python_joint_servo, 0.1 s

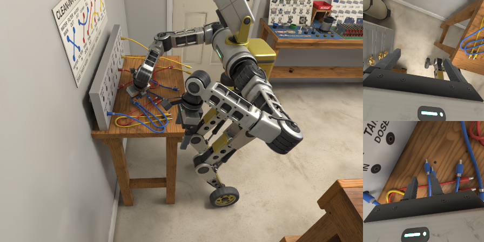R joints 80 7 -92 78 58 -99 122, 515 -48 843, 30 -36 -88, -78 -62 -1, 31. L joints 116 91 -93 124 -83 100 -146, 337 379 1012, 20 0 -98, 0 -100 0, 110. Torso joints 355. Base. Camera 442 920 1590, -14 -71 -69, -99 15 4
right.servo_j([1.401, 0.118, -1.613, 1.356, 1.004, -1.735, 2.131])
right.gripper.move(0.031)
left.servo_j([2.032, 1.581, -1.621, 2.159, -1.453, 1.750, -2.554])
left.gripper.move(0.110)
torso.move(0.355)
base.move(0.000, 0.000, 0.000)

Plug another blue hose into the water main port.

right.servo_j([1.386, 0.127, -1.609, 1.366, 1.007, -1.769, 2.193])
